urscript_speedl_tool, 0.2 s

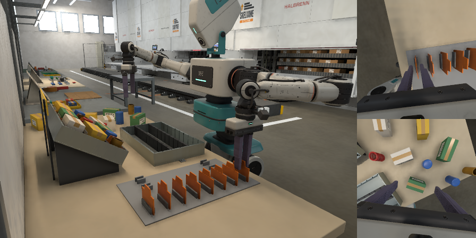R -283 222 1436, 0 100 0, 9 0 100, 128. L 219 364 787, 0 100 0, -85 0 -52, 24. Base. Camera 1259, 0 25 97, 100 -1 0

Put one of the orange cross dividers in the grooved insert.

speedl(in_tool([0.000, 0.000, 0.000, 0.00, 0.00, 0.00]), a=5) # right
rq_move(0) # right
speedl(in_tool([0.000, 0.000, 0.000, 0.00, 0.00, 0.00]), a=5) # left
rq_move(254) # left
set_base([0.000, 0.000, 0.00])
